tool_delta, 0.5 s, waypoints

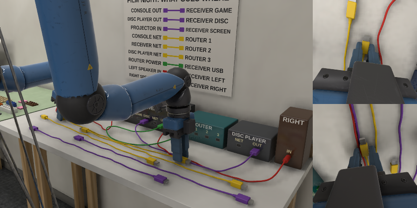R 72 407 824, 6 100 -5, -63 0 -78, 21. L -380 410 1181, -27 94 22, 64 0 77, 15. Base. Camera 426, 0 29 96, 100 0 0

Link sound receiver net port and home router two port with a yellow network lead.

R494500485500500500479 L498500482500500500485 B500500500
